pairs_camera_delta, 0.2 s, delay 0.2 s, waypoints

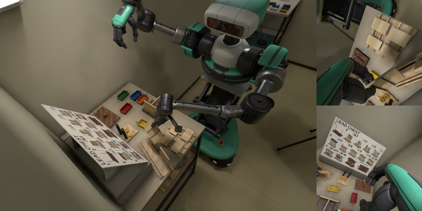R -121 -269 733, 17 64 75, -75 57 -32, 41, tips 15 19 124, 23 76 125, 7 76 125, -10 40 65, -21 39 59. L -18 91 840, -61 53 59, -61 18 -77, 2, tips 15 -37 124, 23 -54 125, 7 -54 125, -10 -43 56, -22 -42 51. Base. Camera 1672, -9 -62 -78

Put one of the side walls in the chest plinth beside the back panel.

R: position x=+12 y=+20 z=+9 rotation rx=-0.9 ry=+11.3 rz=+4.0 grip=+5 thumb thumb_x=+0 thumb_y=-3 thumb_z=+0 index index_x=+0 index_y=+2 index_z=+0 middle middle_x=+0 middle_y=+2 middle_z=+0 ring ring_x=+0 ring_y=+0 ring_z=+1 little little_x=+0 little_y=+0 little_z=+1 | L: position x=+7 y=-11 z=-10 rotation rx=+13.4 ry=-5.5 rz=-2.7 grip=-2 thumb thumb_x=+1 thumb_y=-10 thumb_z=-3 index index_x=-2 index_y=+7 index_z=-3 middle middle_x=+0 middle_y=+3 middle_z=-1 ring ring_x=+0 ring_y=+0 ring_z=+0 little little_x=+0 little_y=+0 little_z=+0 | base forward=+0 left=+0 turn_left=+0.0
